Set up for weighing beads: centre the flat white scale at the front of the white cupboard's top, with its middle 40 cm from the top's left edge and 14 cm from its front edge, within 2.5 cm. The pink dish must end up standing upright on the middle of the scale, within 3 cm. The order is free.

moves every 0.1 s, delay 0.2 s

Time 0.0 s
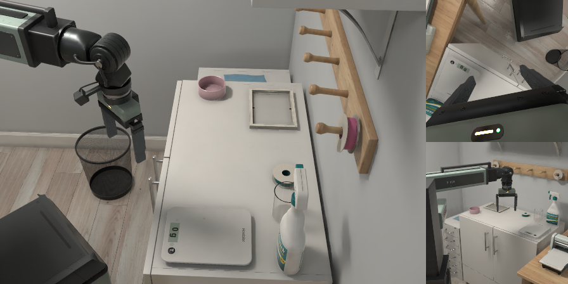C542 R443698460500600500433500574110e420631468

hold
R501500498499502500500
R502500494498504500500
R505500487495508500500
R507499481492512500500
R508498477491515500500
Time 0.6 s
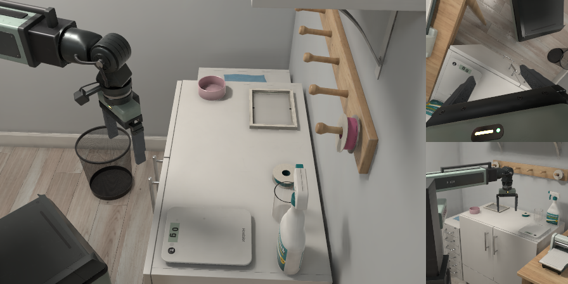C542 R444698458500600498436502577110e420631468

R509497475490516500500
R510496474490517499500
R511496475489517498500
R510495475489517497500
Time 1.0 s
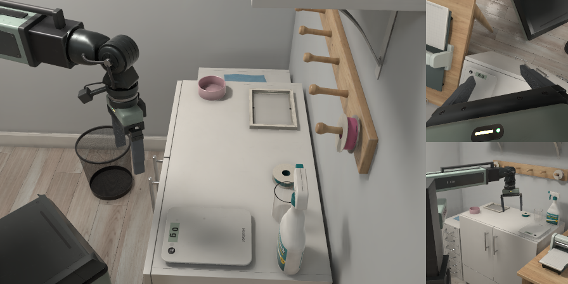C542 R447698448498599485454512588110e424631467

R511494475490517497500
R511493476490517496500
R512493476490517495500
R511492478489516495500
